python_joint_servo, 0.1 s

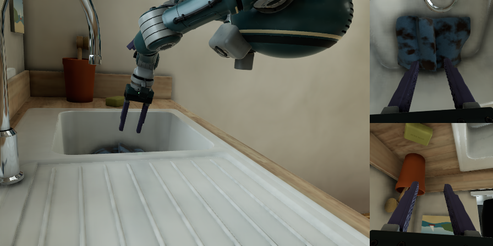R joints 87 33 -81 87 -119 61 -141, 533 -89 394, 65 24 -72, -34 94 0, 45. L joints 64 14 -92 68 56 -63 18, 426 61 141, 26 -4 -96, 68 72 16, 45. Torso joints 666. Camera -131 847 395, 41 -88 -23, -90 -44 7
right.servo_j([1.516, 0.569, -1.412, 1.517, -2.075, 1.068, -2.461])
right.gripper.move(0.045)
left.servo_j([1.115, 0.250, -1.610, 1.190, 0.978, -1.106, 0.312])
left.gripper.move(0.045)
torso.move(0.666)

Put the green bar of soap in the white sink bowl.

right.servo_j([1.515, 0.568, -1.413, 1.517, -2.077, 1.068, -2.459])
left.servo_j([1.231, 0.403, -1.588, 1.478, 1.062, -1.258, 0.378])
